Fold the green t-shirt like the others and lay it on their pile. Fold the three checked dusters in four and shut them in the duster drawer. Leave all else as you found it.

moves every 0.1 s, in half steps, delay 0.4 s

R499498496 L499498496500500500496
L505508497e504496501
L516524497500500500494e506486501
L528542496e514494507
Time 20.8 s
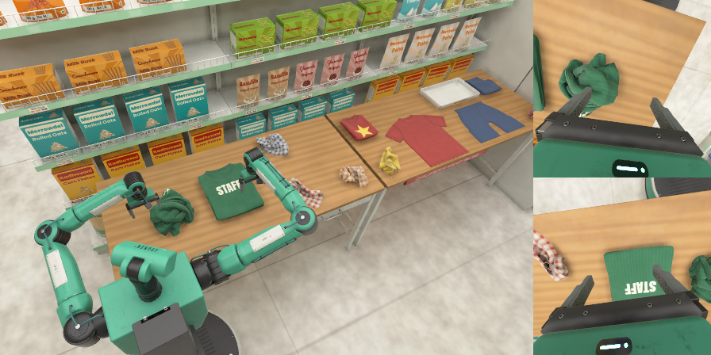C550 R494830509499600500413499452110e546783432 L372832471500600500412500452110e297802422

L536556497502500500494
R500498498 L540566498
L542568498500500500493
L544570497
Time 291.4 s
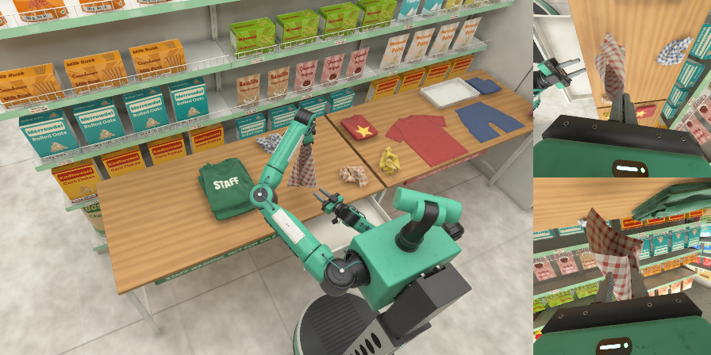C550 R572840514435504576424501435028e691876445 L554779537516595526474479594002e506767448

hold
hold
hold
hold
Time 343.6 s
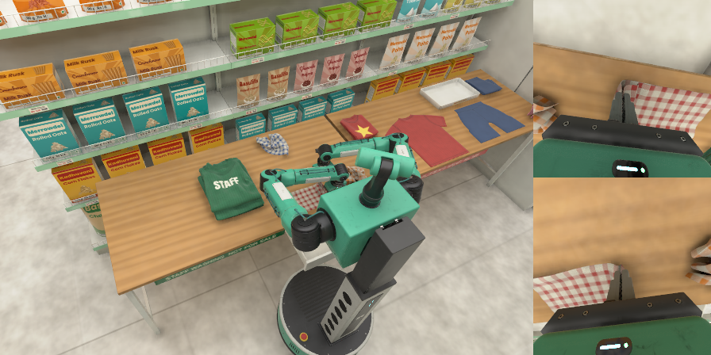C550 R588874559503600493590500543002e679802564 L600874531496600505409499458003e515812504

R466474484504500491500 L466476484503500493500
R466478484504500491500 L464478483502500491500
R465480480504500491500 L464480481504500491500
R467484480505500493500 L466484482503500493500
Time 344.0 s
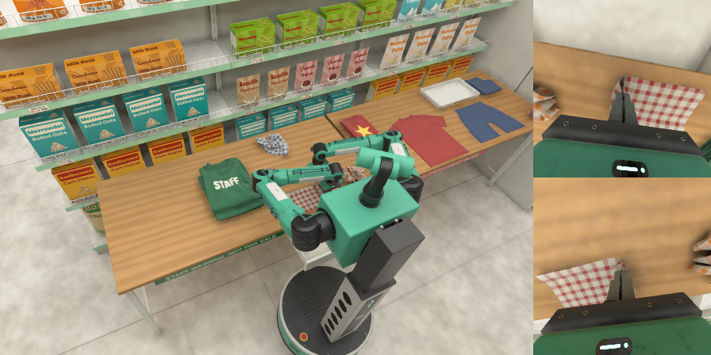C550 R582868556507600495590496543002e671800566 L594868529501600508409504458003e505809501

R472488483503498493500 L471488485503502493500
R479494488 L480492490
R486496491502500498500 L486496493502500498500
R493496495 L495498495
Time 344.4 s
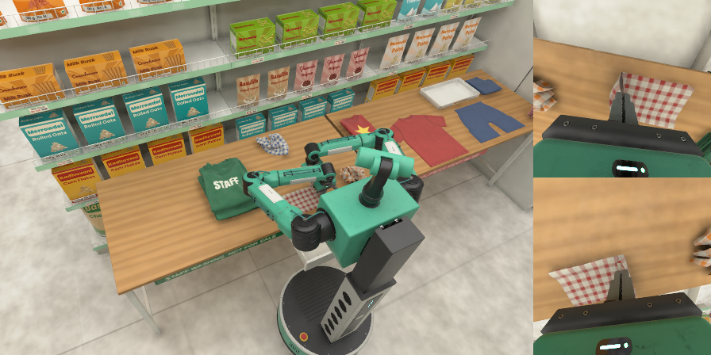C550 R574864552514599498589488543002e660798567 L586863525507599510410511458003e495807496

hold
hold
hold
hold
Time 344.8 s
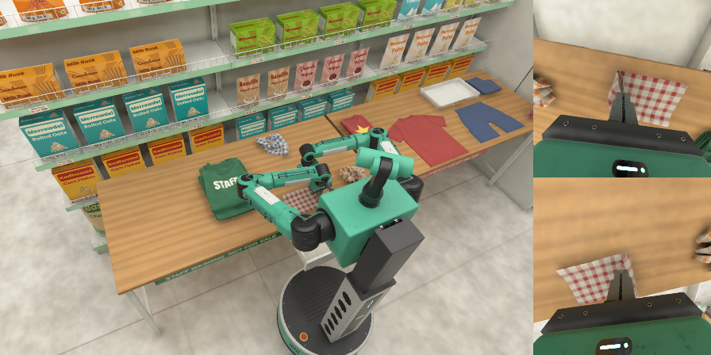C550 R570863550517599500589485543002e653797567 L582862524510599512410514459003e488807492

hold
R502500498
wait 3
R491498494502500498500e480494500 L493498493502500498500
R481500487503500495500 L482498489503500495500
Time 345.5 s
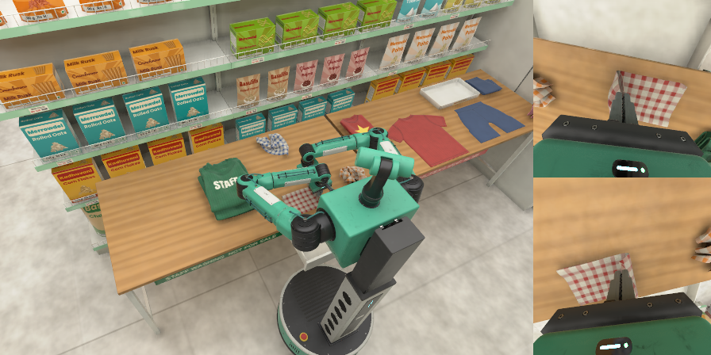C550 R570863550517599500589485543002e652797567 L582862524510599512410514459003e488807492

R470500482505500493500 L470500484504500491500
R465500480504498491500 L463500479504500491500e453500456
R462500481504498491500 L463502477504500491500e449500451
R464502481504500491500 L463506479506502491500e451504447
R464504481506500491500 L463510479506502489500e452508442
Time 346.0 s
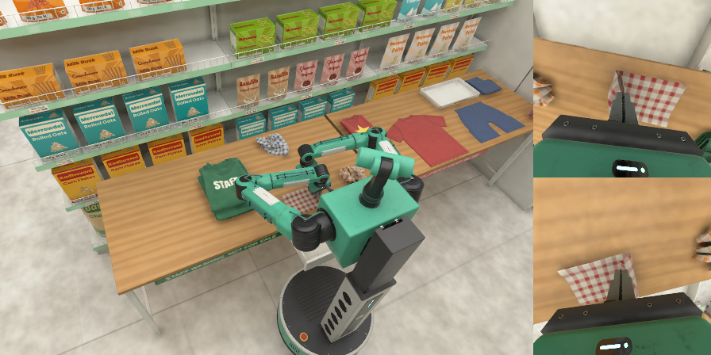C550 R568863549518598500589484543002e649797567 L580862523511599513410515459003e486808490

R466506482506498491500 L464510481504500489500
R466512482504498491500 L466514482504500491500
R468520484504500491500 L468518484504500491500
R471524485504500491500 L471524485504500491500
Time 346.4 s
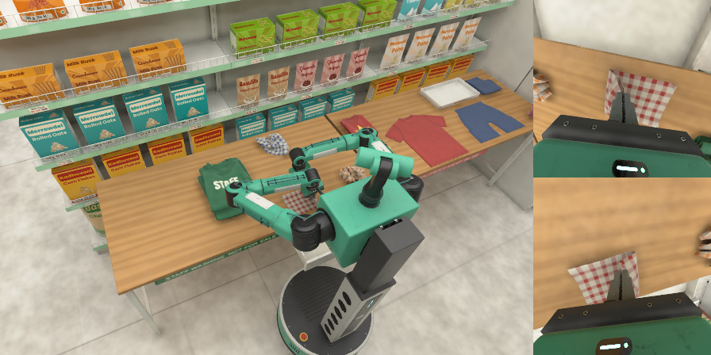C550 R560863546525597503587476543002e637797565 L572863519518597516411523460003e475808480

R473526485505500493500 L473524487505502493500
R475526485505500493500 L475526485505502493500
R475526487505498493500 L475528485504500491500
R475526489504498491500 L475528485504500491500
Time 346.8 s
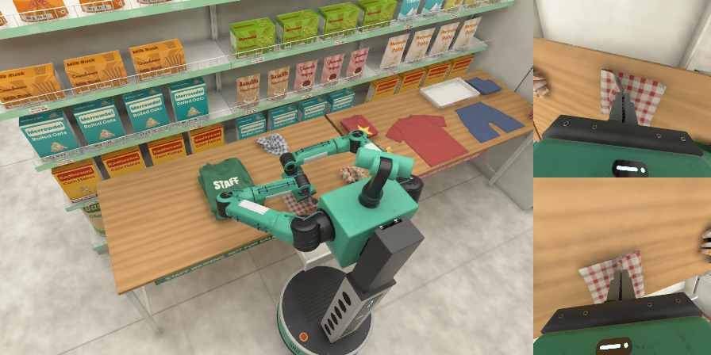C550 R553866542532595507585468543002e624798561 L564866515526595519413531461003e466810467

R477528488504500491500 L475528487504500491500
R479526488505500493500 L478526490504500491500
R484522489505498493500 L484522491505500493500
R488516492503498495500 L490516492503502495500
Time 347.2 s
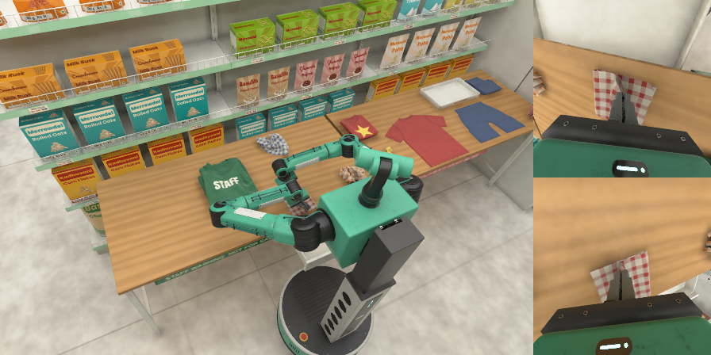C550 R547872540538592510582462542002e614801556 L558872512532592522415538463003e461813456

R493512495502500498500 L493512493501500496500e493494487
R498506498 Le497494495
L502500500500500500500
hold
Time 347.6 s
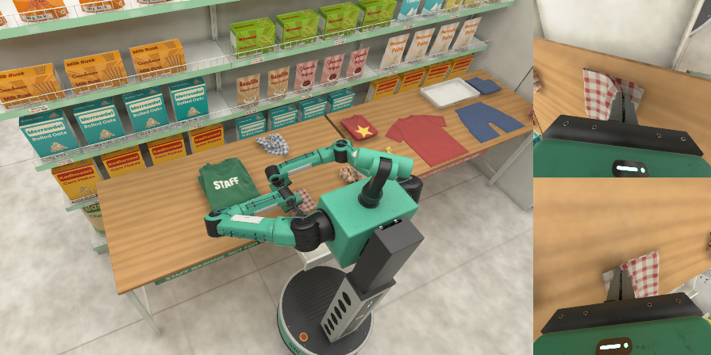C550 R542878537543589512580456541002e606804550 L553878510537590525418544464003e457814445

hold
hold
hold
hold
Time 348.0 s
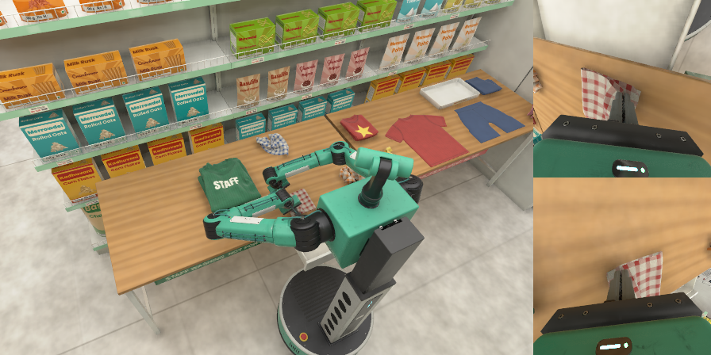C550 R540880537545588513579454541002e604805548 L552880509539588525419546465003e457814443

R504496499 L504498499
hold
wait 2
R497500496 L497500496
R493502493502500500512 L493500493500500500511
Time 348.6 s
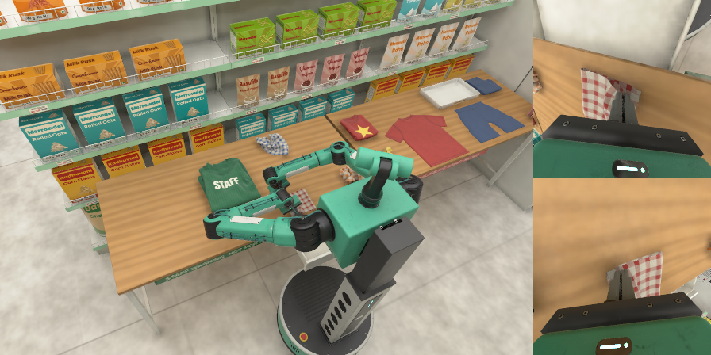C550 R540880537545588514579454541002e604805548 L552880509539588525418546465003e457814443

R490498492 L491498494
R491492494500500500506 L493494493500500500507
R495492495 L495494495
R497494495500500500504 L497494496500500500504
R488490492 L491490494
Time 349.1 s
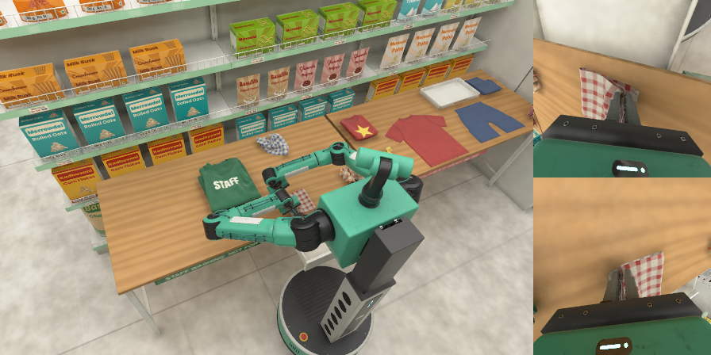C550 R539880536545588514579453541014e603806547 L551880509539588525419546465014e456813442

R479484488498500502506 L481484487500500502506
R475472485496500509500 L475472485496500509500
R475458485493500518504e504478511 L475460487491500518504
R486446491489500525500e526472529 L484446493489500525500
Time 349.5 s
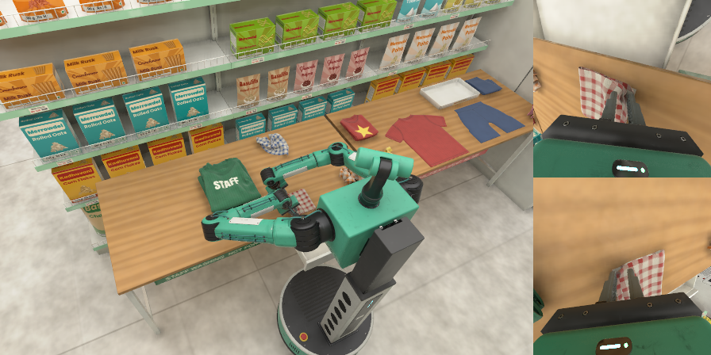C550 R537879535545588514578453541020e601805546 L549879508540588525419546465020e455812441

R495444495487500527500 L495444497487500527500
R502462500491500518500 L502462498491500518500
hold
hold
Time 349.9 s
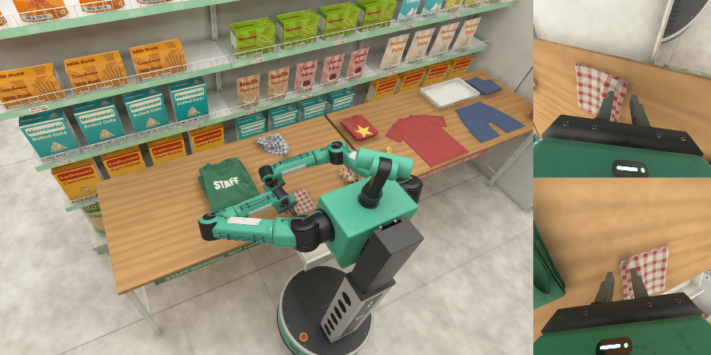C550 R532874532539591511581460542030e600803546 L544874505534591523416540464030e453807439

hold
hold
hold
R506500501 L506498501
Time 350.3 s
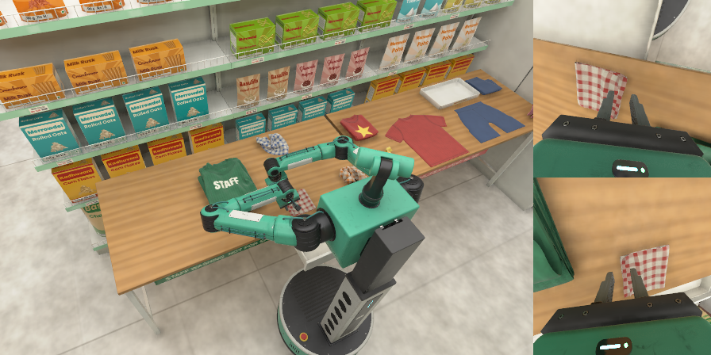C550 R531866532527596506586473544030e606799551 L543866505522596517412527462030e454803446

L507498503
L504498501
R502498500
hold
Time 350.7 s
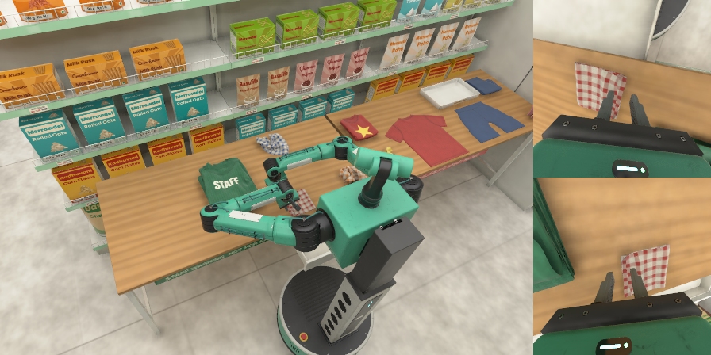C550 R531866532527596506586473544030e606799551 L543866505522596517412527462030e454803446

hold
R503488516498502502504 L508496498499500504505
R503478534497504507500 L512494498495500507513
R502468551498506511500 L518492500494498509500
R504462560496508513503 L523492504494498511509
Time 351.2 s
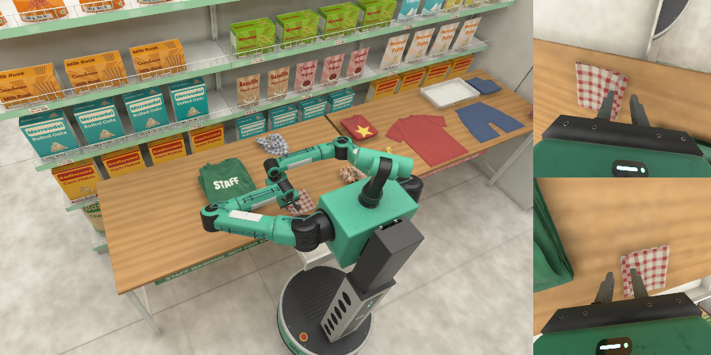C550 R531866532528596506586473544030e606800551 L543866505522596517412527462030e454803447

R509460567495508513500 L525496505492498512500e524494556
R518462568495510513503 L524498507492498512511
R526466566496512513500 L525500513494498509500
R533470565498516513500 L530502516493500507511
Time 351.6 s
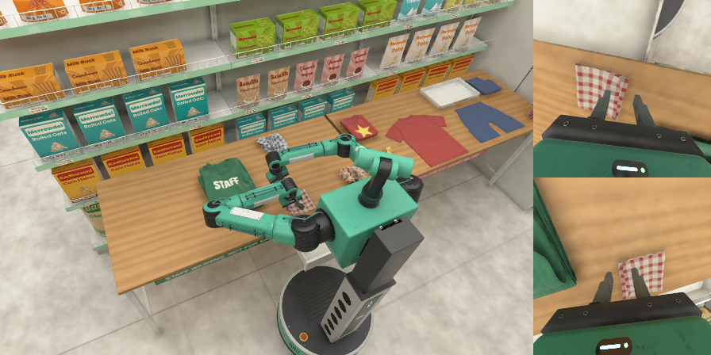C550 R531863538524597504588477542034e609798554 L545865505518597515411522461043e456803452

R543474561500522510500 L531506520493500507500
R551478559502526508500 L529510523495500507509
R552480557504528507500e561488520 L525514524495500505500
R554480555503528505503 L521514522495500505508
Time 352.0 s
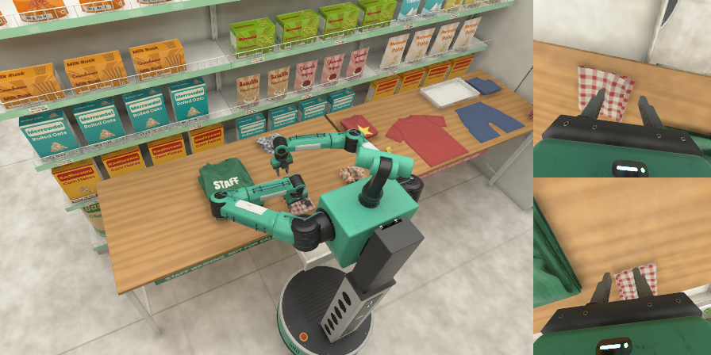C550 R535854555513599498593488535040e620795560 L551865508509599509410512458072e462803464

R557484552503526505500 L517512523497500505500
R559492551503526505500 L513514524497500505503
R560494553503528505500 L509516527496500503500
R558496554503530505500 L506516531498500502503
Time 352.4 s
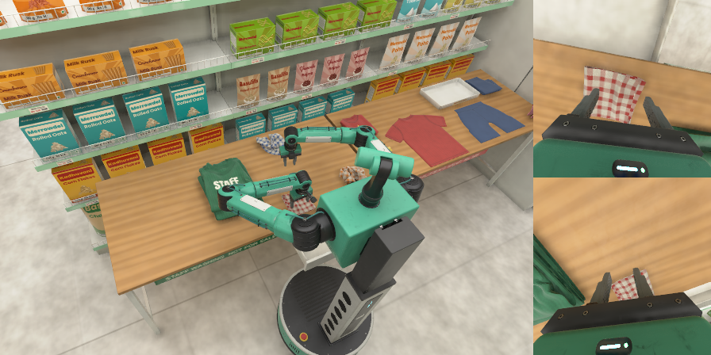C550 R545850568506600498599494516040e634793565 L556868513505600505409506458090e469805473

R553496553505532505500 L502518530498500502500
R551498549505534505500e547496503 L499520527498500502500
R548498545507534505500 L500522518498500502500
R546498546507534505500 L498524509
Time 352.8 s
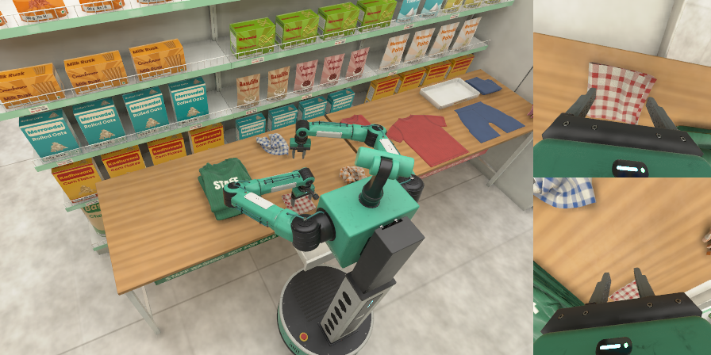C550 R558848580502600499600498495043e648792567 L559871519502600502409502458097e474806479

R540498539505532503500 L498526502
R535498532505528503500 L500526500500500500504
R527496521504522501500 L502520498
R521496514502514502500 L500512498
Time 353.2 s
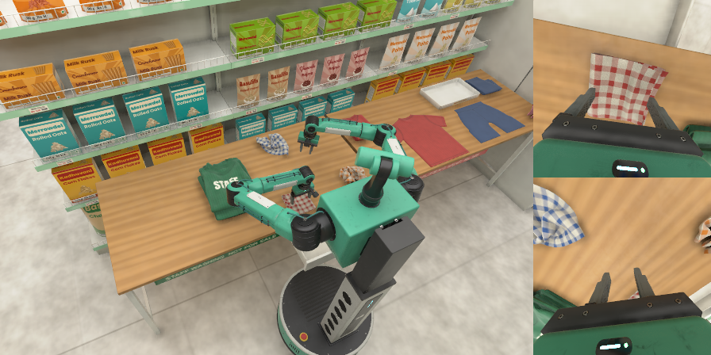C550 R567848589499600503596502473043e660792568 L559876524500600500409500458097e478808482

R511496506 L500506498500500500497
R504498501500502500500
hold
R499498496
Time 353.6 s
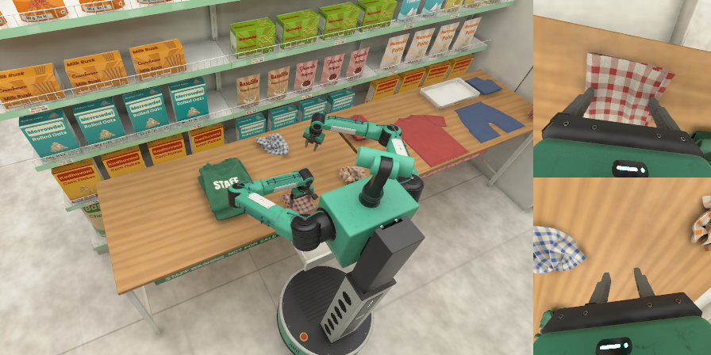C550 R575848597497600507588506453043e667792568 L559881525500600500409500458101e479811482

hold
hold
hold
hold
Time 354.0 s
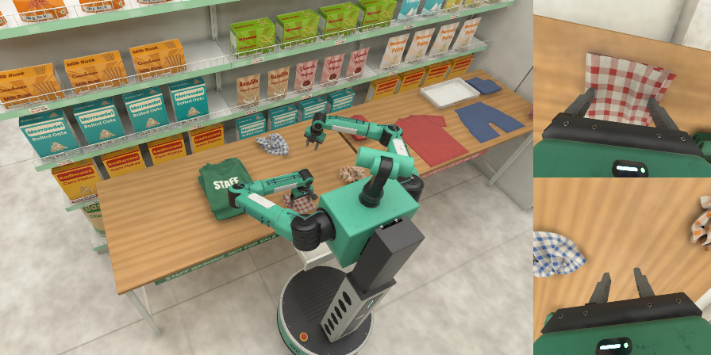C550 R576848598497600507587506451043e668792568 L559882525500600500409500458098e479811482

hold
R497498496 L495498497e496494501
R495496495 L495498495e494494499
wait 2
L500498498
hold
L500500500
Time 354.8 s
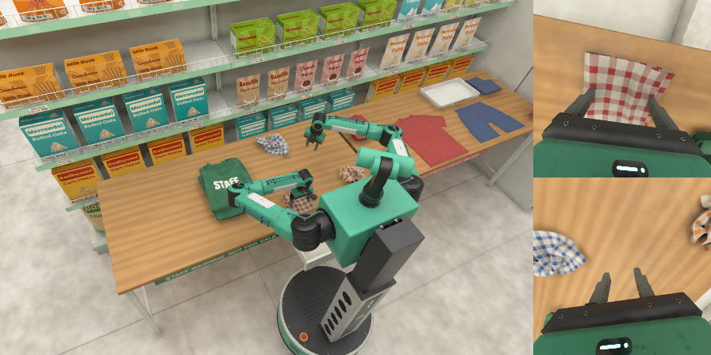C550 R576848598497600507587506451043e668792568 L558882524500600500409500458098e478811482

L502504502502498500500
L502504502
L502504500
L502502500
L500504498
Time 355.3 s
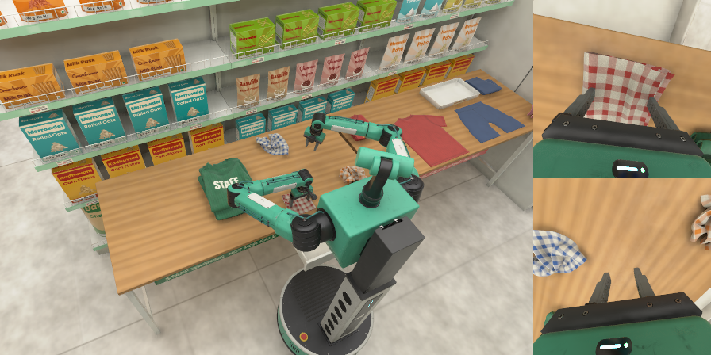C550 R576847597497600507587506451043e668792568 L558882524500600500409500458098e478811482

L499502496
L503502493
L506502489
L505502487
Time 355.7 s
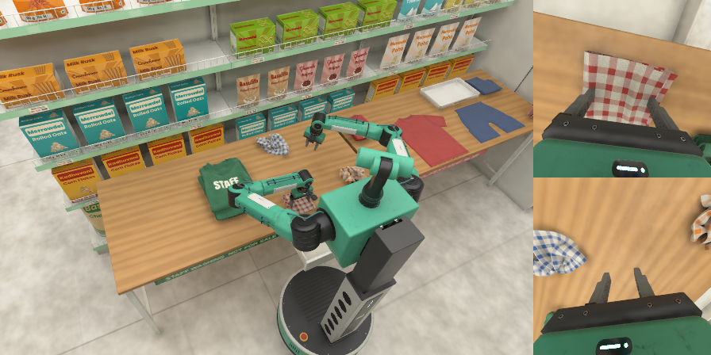C550 R576847597497600507587506451043e667792568 L559883525500600500410500457098e479811482

L505502487
L505502487
L505502487
L505502487
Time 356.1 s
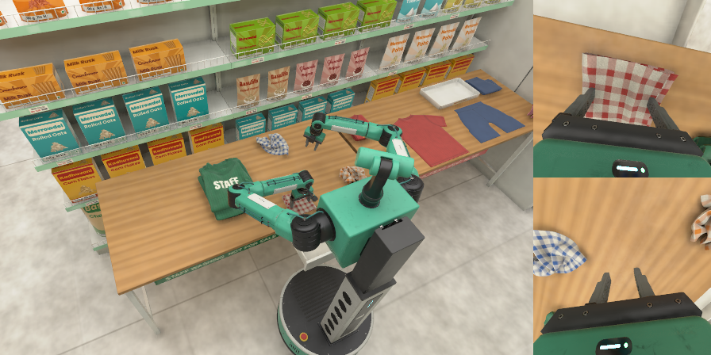C550 R576847597497600507587506451043e668792568 L559884524500600501410500457098e479812481

L505502487
hold
hold
hold
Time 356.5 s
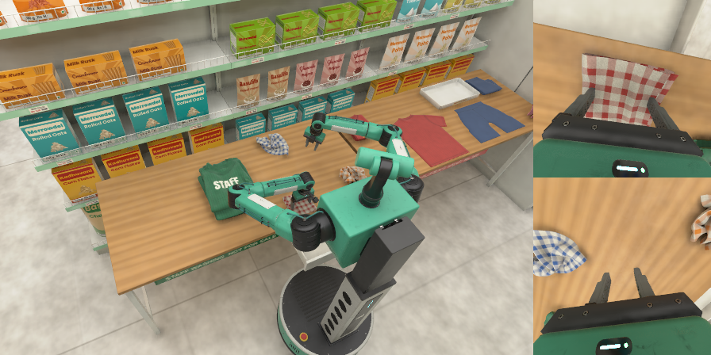C550 R576847597497600507587506451043e668792568 L560884522500600501410500457098e479812481

L501502496
L504502489498500498500
L505502485
L507502482
L507502482
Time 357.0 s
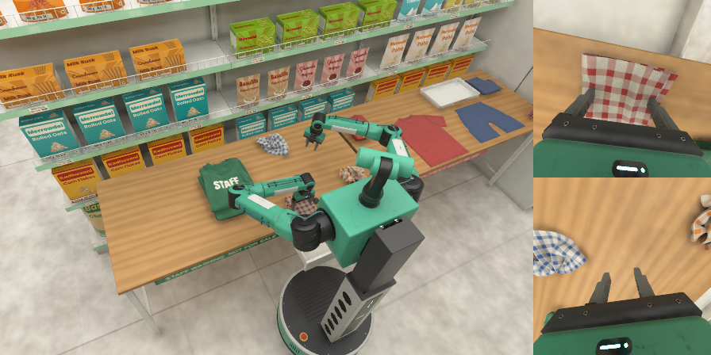C550 R576847597497600507587506451043e667792568 L561884520500600501410500457098e479813481

L507502482
L507502482
L507502482
L507502482
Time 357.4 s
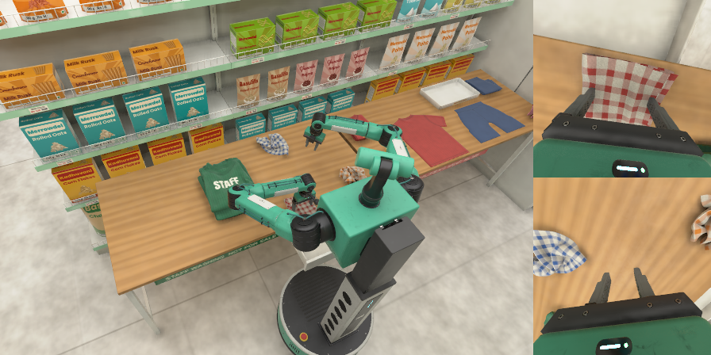C550 R576847597497600507587506451043e667792568 L562884518501600500410500457098e479813481

L507502482
L507502484
L507502484
L507502482
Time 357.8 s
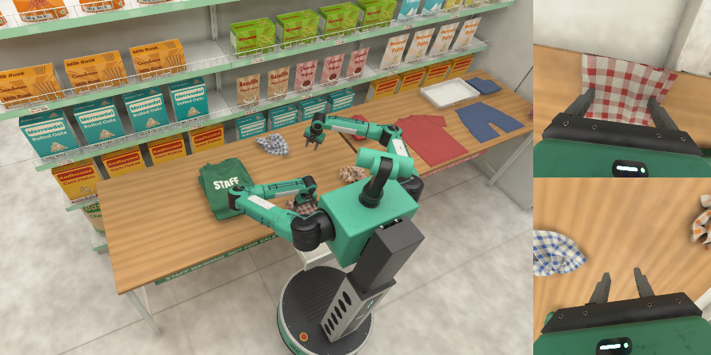C550 R576847597497600507587506451043e667792568 L563884515501600500410500457098e479814480

L507502482
L507502484
hold
hold
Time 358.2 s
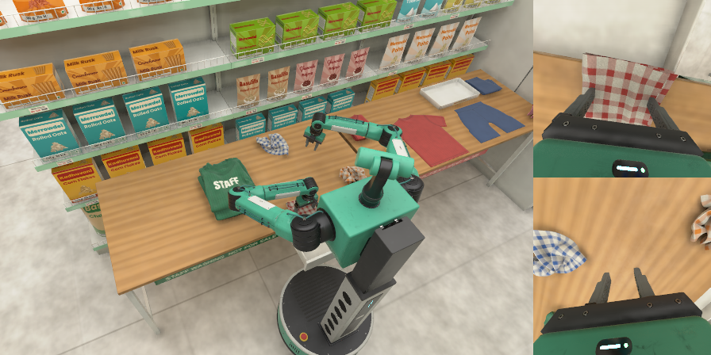C550 R576847597497600507587506451043e667792568 L564884513501600500410500457098e479815480

hold
hold
L501486494500500500494
L500470492500502500490
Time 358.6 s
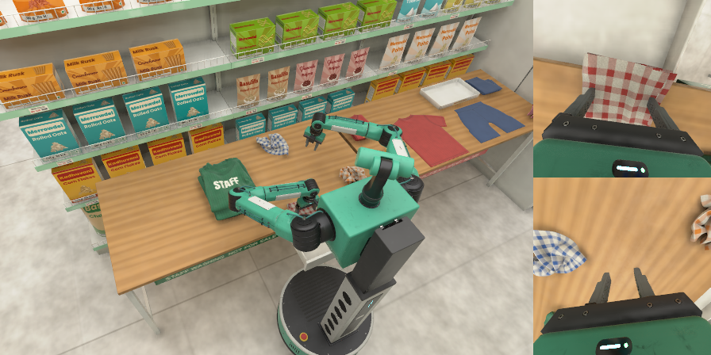C550 R576847597497600507587506451043e667792568 L566884510501600500410500457098e479816480

L500464490503510504500
L502468487505520505500
L504478487507526507500
L504486487508530509496
L505490485508530511500
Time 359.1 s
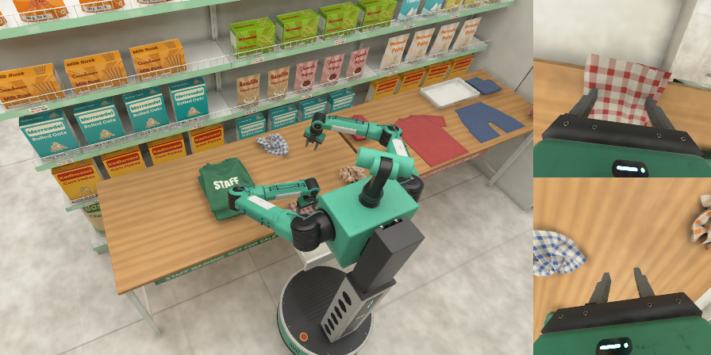C550 R576847597497600507587506451043e667792568 L566880509500600500409500458088e479815480

L505492485510530510500e510478518
L505494485510532510500
L505494487508532511496
L505494487508530509500
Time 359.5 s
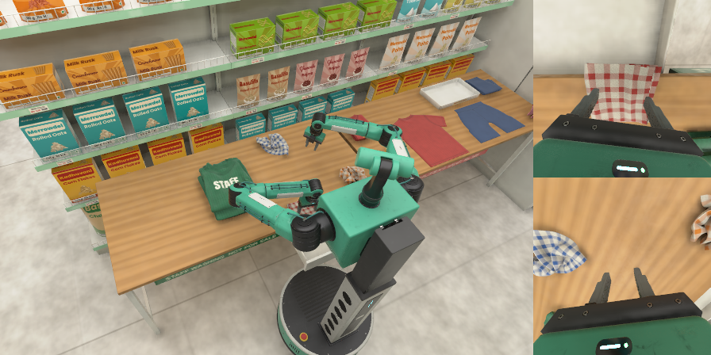C550 R576847597497600507587506451043e667792568 L566876507495600506403497478084e479811483

L507496486508530509497
L505496487508532511500
L505496487508532511500
L505498487510530510500
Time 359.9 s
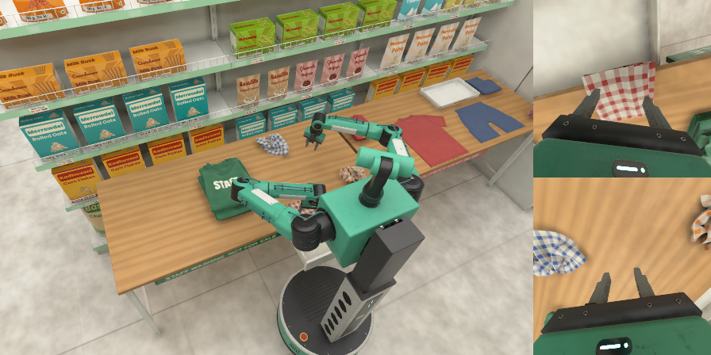C550 R576847597497600507587506451043e667792568 L567875504490598515401490500080e482807487

L504498487510530510496e512482518
L502498489509528513500
L502500489507526517500
L502502489508526521500
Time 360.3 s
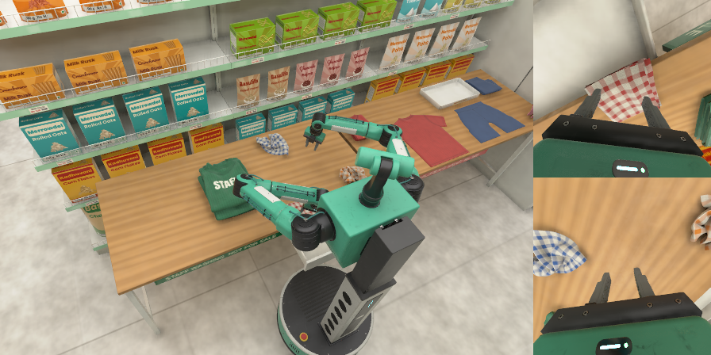C550 R576847597497600507587506451043e667792568 L569874502487596524404482523077e485805490

L504504489508526521496
L504508487508526521500
L502510487508526521500
L502512489508526519500
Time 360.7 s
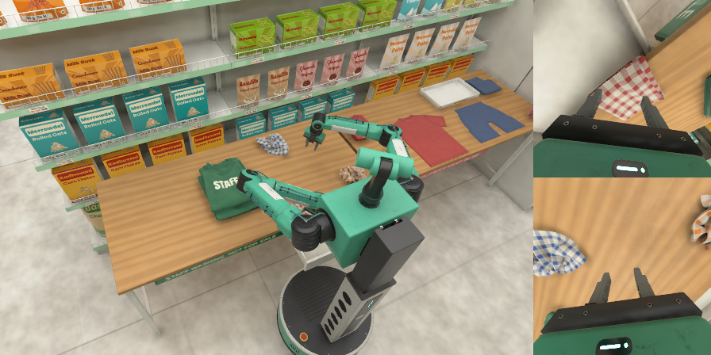C550 R576847597497600507587506451043e667792568 L569874500483593533414470540073e489802495

L502512489508526519496e541492522
L502514491508526521500e546492524
L503516493508526521500e545496522
L501518496508526519500e542498518
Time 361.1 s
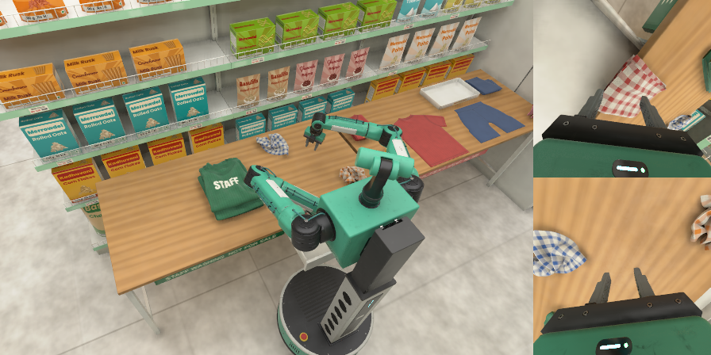C550 R576847597497600507587506451043e667792568 L570876498477587543429455554069e498801501

L500516498508524519495
L497518505508520519500
L494518511510516518500
L493516514507512515500
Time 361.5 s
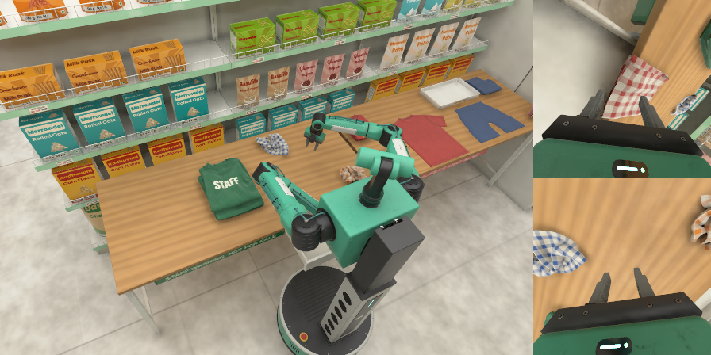C550 R576847597497600507587506451043e667792568 L571879497474582551446443562065e508800505

L492512512506508509500
L493508507503504505500
L498502500500500502503
hold
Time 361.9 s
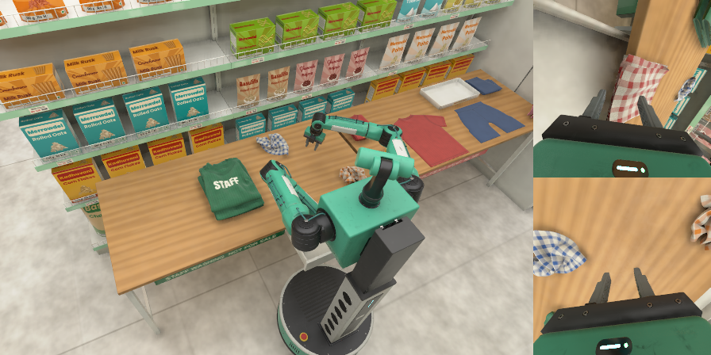C550 R576847597497600507587506451043e667792568 L570884499471573562466432565060e517801509

L499498496500500500495
hold
hold
hold
